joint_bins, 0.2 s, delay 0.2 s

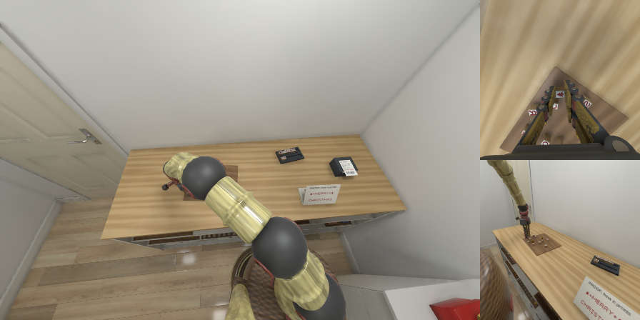R joints -64 44 30 66 0 40 102, 330 619 895, -1 0 -100, 62 78 0, 19. Torso joints 355. Base. Camera 44 220 1832, 53 14 -84, 26 -96 1

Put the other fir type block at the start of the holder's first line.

133 119 129 135 128 129 111 26 128 128 128 128
